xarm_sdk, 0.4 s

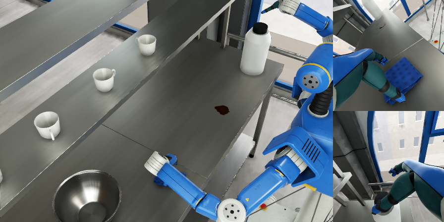R 417 -547 418, 71 -29 -65, -37 -93 0, 96, tips 15 -13 123, 21 106 124, 4 106 125. L 522 360 40, 0 -2 -100, -12 99 -2, 96, tips 15 12 123, 21 -105 124, 4 -106 125. Camera 116 1158 1286, 34 -63 -70, -88 -47 0
right.set_servo_cartesian([416.5, -547.0, 418.3, -179.9, -49.8, -22.0])
right.set_gripper_position(850)
right.move_thumb(15.1, -12.9, 122.6)
right.move_index(20.8, 105.8, 124.2)
right.move_middle(3.6, 106.4, 125.2)
left.set_servo_cartesian([521.8, 360.1, 40.0, -178.9, 0.0, -172.9])
left.set_gripper_position(850)
left.move_thumb(15.1, 12.2, 123.0)
left.move_index(21.5, -105.2, 124.4)
left.move_middle(4.4, -106.1, 125.4)

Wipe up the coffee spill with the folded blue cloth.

right.set_servo_cartesian([416.4, -547.0, 418.3, -179.8, -49.8, -22.1])
right.move_thumb(15.1, -12.7, 122.4)
right.move_index(20.8, 106.1, 123.5)
right.move_middle(3.7, 105.8, 125.2)
left.set_servo_cartesian([521.3, 360.6, 35.8, -178.9, 0.0, -172.9])
left.move_thumb(15.2, 12.1, 123.0)
left.move_index(21.5, -105.4, 124.4)
left.move_middle(4.4, -106.8, 125.1)
